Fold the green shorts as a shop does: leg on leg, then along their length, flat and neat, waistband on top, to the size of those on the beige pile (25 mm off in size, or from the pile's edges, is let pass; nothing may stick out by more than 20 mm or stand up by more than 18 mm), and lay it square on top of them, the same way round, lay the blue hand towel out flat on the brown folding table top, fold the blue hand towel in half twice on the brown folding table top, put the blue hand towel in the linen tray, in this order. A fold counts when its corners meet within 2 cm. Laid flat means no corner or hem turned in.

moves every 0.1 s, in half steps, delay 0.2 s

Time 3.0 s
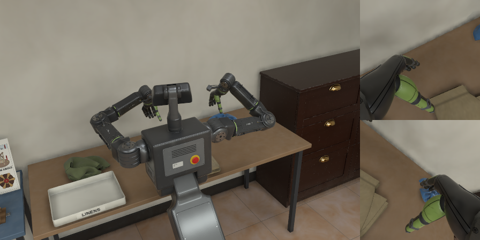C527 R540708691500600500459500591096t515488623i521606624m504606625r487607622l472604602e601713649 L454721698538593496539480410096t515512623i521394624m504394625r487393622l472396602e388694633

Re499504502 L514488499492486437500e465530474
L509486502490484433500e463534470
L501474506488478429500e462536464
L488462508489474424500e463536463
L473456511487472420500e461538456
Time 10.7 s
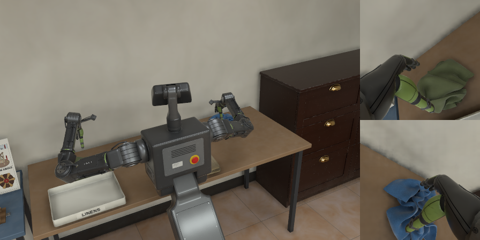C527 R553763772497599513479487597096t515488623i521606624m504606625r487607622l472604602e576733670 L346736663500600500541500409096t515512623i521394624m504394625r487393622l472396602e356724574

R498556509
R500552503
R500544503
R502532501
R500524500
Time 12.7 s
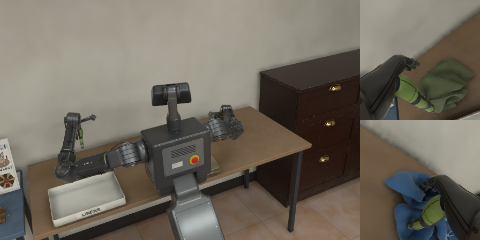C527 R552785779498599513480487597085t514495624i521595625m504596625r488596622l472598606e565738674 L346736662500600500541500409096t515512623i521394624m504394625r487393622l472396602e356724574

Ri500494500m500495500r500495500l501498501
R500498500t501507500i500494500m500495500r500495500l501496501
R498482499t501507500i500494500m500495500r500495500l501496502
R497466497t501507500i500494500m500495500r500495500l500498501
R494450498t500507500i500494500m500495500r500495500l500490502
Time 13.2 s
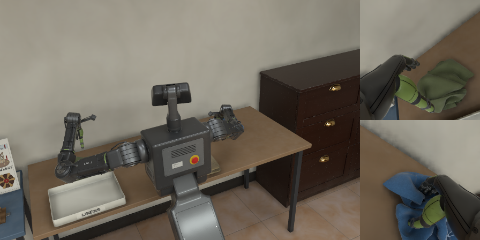C527 R552784779497599513480487597071t514501624i521586625m504588625r488588622l473593607e565738674 L346736662500600500541500409096t515512623i521394624m504394625r487393622l472396602e356724574

R487442497t500506500i500495500m500495500r500495500l500492501
R480440496t500506500i500495500m500495500r500495500
R475448493502498501500t500506500i500495500m500495500r500495500l500496500
R466456488503496500500t500505500i500495500m500495500r500495500l500495500
R459464484503494500500t500505500i500496500m500495500r500495500l500495500
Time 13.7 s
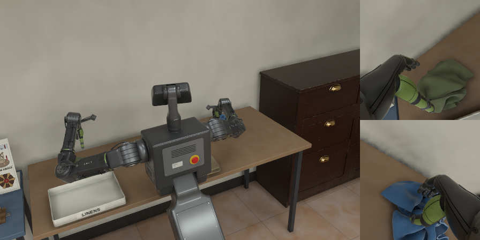C527 R548771779497599514479486597053t515511624i521578625m504580625r488580622l473584609e567736674 L346735662500600500541500409096t515512623i521394624m504394625r487393622l472396602e356724574

R451468481502494501500t500505500i500496500m500495500r500495500l500496500
R445472479502496501500i500496500m500495500r500495500l500495500
R442476476502496501500t500504500i500496500m500495500r500495500l500495500
R446482477502496501500t500504500i500496500m500495500r500495500l500495500
R454486481502496501500t500504500i500496500m500495500r500495500l500495500
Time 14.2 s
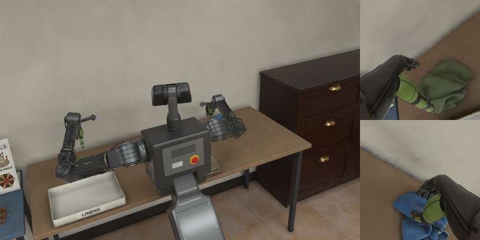C527 R535763774496599516475484596039t515518624i521571625m504573625r488572622l473576609e568736674 L346736663500600500541500409096t515512623i521394624m504394625r487393622l472396602e356724574

R469490488t500504500i500496500m500495500r500495500l500495500
R485494493t500504500i500496500m500495500r500495500l500495500
Rt500504500i500496500m500495500r500495500l500495500
Rt500504500i500496500m500495500r500495500l500495500
Rt500504500i500496500m500495500r500495500l500495500
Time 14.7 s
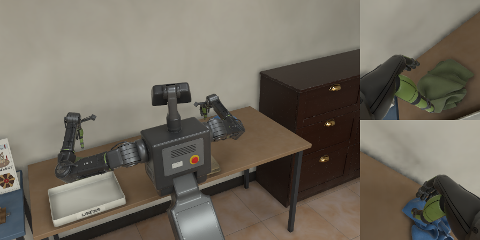C527 R526760771495598517474483595026t515524624i521565625m504565625r488564622l472568609e567738674 L346736663500600500541500409096t515512623i521394624m504394625r487393622l472396602e356724574

R501498498t500504500i500496500m500495500r500495500l500495500
Rt500504500i500496500m500495500r500495500l500495500
R503496497t500504500i500496500m500495500r500495500l500495500
Rt500504500i500496500m500495500r500495500l500495500
Rt500504500i500495500m500495500r500495500l500495500
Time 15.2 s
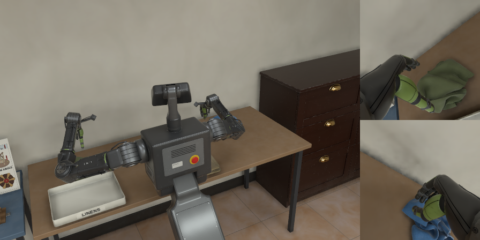C527 R526760771495598517473483595014t515529624i521559625m504557625r488556622l472560609e567738674 L346736663500600500541500409096t515512623i521394624m504394625r487393622l472396602e356724574

Rt500504500i500495500m500496500l500495500
Rt500504500i500495500
R501498498t500498500i500503500m500508500r500509500l500504500
R514498501t500485500i500517500m500523500r500521500l500521500
R532498505498502499500t500473500i500533500m500528500r500534500l500528501
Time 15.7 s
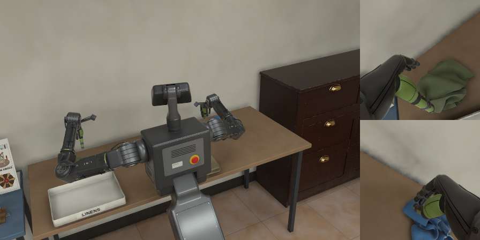C527 R526760771495598517473483595002t515535624i521552626m504551625r488551622l472554609e567738674 L346736663500600500541500409096t515512623i521394624m504394625r487393622l472396602e356724574

R550498512494504498500t500466500i500535501m500536500r500538500l500535497
R561498516493506499500t500476500i500529499l501525496
R566500517491506498500t500485500i500517499m500518500r500515499l501516495
R564502513491506498500t500493499
R557506513491508498500t500496500m500504500
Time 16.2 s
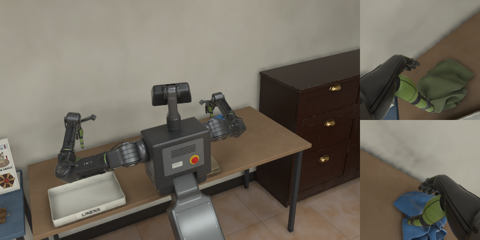C527 R538760774497599512476487596080t515499625i521594626m504594626r488596622l472595607e568735674 L346736663500600500541500409096t515512623i521394624m504394625r487393622l472396602e356724574

R550512512491508498500r500501500l500501499
R539518509493506497500
R532524505495504496500
R526538503498502499500
R522552502
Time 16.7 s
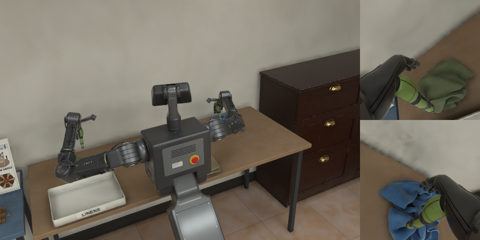C527 R552765777499600504482496598090t515494625i521599625m504599626r488600622l472599605e567730677 L346736663500600500541500409096t515512623i521394624m504394625r487393622l472396602e356724574

R513556500
R504550498
R500540497
R498532499
R497524500
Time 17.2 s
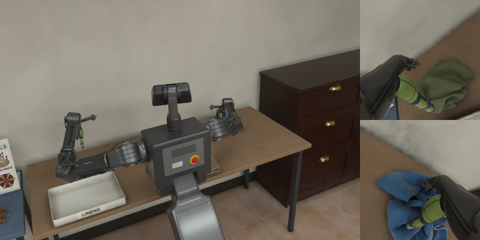C527 R556778778499600504482496598090t515494625i521599625m504599626r488600622l472599605e565733677 L346736663500600500541500409096t515512623i521394624m504394625r487393622l472396602e356724574

R500516500
hold
R500500497
hold
hold
Rt500504500i500495500m500496500r500496500l500490504
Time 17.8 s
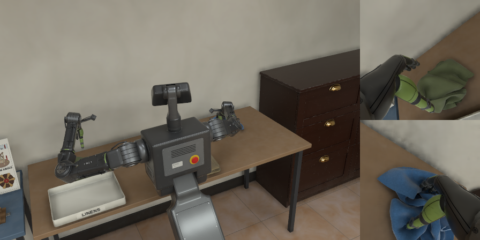C527 R555784778499600504483496598090t515494625i521599625m504599626r488600622l472599605e563734677 L346736662500600500541500409096t515512623i521394624m504394625r487393622l472396602e356724574

Rr500495500l500483505
Ri500495500m500496500
Rt500504500i500495500m500496500r500495500l500491501
Rt500504500i500495500m500496500r500495500l500495500
Rt500504500i500495500m500496500r500495500l500496500
Rt500504500i500495500m500495500r500495500l500495500
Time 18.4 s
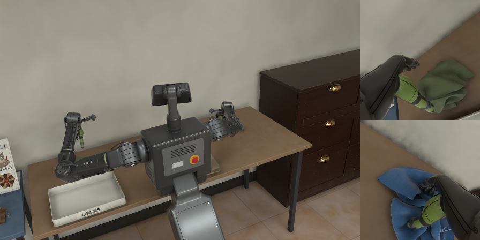C527 R555784778499600504483496598081t515498625i521593625m504595626r488595622l472583609e563734677 L346736663500600500541500409096t515512623i521394624m504394625r487393622l472396602e356724574

Rt500504500i500495500m500495500r500495500l500495500
Rt500504500i500495500m500495500r500495500l500495500
Rt500504500i500495500m500495500r500495500l500495500
Rt500504500i500495500m500495500r500495500l500495500
Rt500504500i500495500m500495500r500495500l500495500
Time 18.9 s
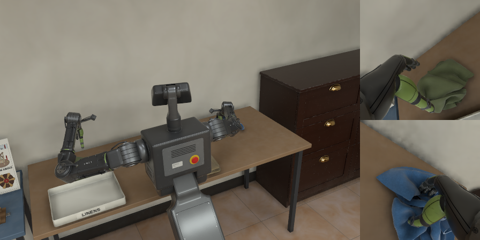C527 R555784778499600504483496598068t515504625i521586625m504587626r488587622l472576609e563734677 L346736663500600500541500409096t515512623i521394624m504394625r487393622l472396602e356724574

Rt500505500i500495500m500495500r500495500l500495500
Rt500505500i500495500m500494500r500495500l500495500
Rt500505500i500495500m500494500r500495500l501495500
Rt499505500i500495500m500494500r500495500l501494500
Rt499505500i500495500m500494500r500495500l500494500
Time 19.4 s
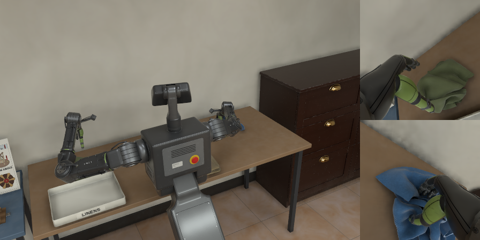C527 R555784778499600504483496598056t516509625i521579625m504580626r488580622l472568609e563734677 L346736663500600500541500409096t515512623i521394624m504394625r487393622l472396602e356724574

Rt500506500i500495500m500494500r500495500l500495500
Rt500506500i500495500m500494500r500495500l500494500
Rt500506500i500495500m500494500r500495500l500494500
Rt500506500i500495500m500494500r500494500l500494500
Rt500507500i500494500m500494500r500494500l501494500
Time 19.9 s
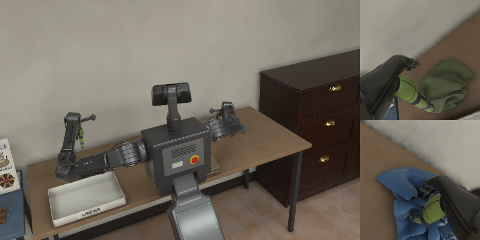C527 R555784778499600504483496598043t515514625i521573625m504570626r488573622l472561610e563734677 L346736663500600500541500409096t515512623i521394624m504394625r487393622l472396602e356724574

Rt500508500i500494500m500493500r500494500l501493499
Rt500508499i500493499m500493499r500494500l501493499
Rt500504499i500493499m500493499r500494499
Ri500493499m500493499r500494499
Rm500493499r500494500
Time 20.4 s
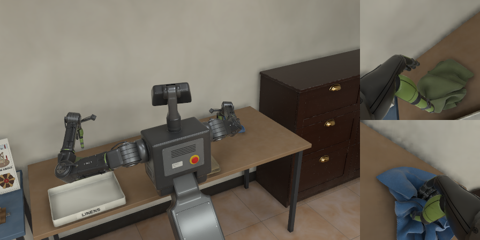C527 R555783778499600504482496598032t515517625i521567626m504562626r487565622l472552609e563734677 L346736663500600500541500409096t515512623i521394624m504394625r487393622l472396602e356724574

Ri500494500m500493499r500495500
Ri500495500m500493499r500494500
Ri500494500m500493499r500493499
Ri500492499m500492499r500493499
Ri500492499m500492499r501493499
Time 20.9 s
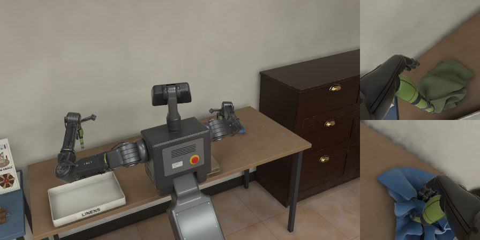C527 R555783778499600504482496598029t515515625i521561626m504556627r487559622l472549609e563734677 L346736663500600500541500409096t515512623i521394624m504394625r487393622l472396602e356724574

Ri500491499r501493499
Ri500492499m500496498r501493499
Ri500492498r500494499
Rt500515499m501495498
Rt501528495i499488495m501491496
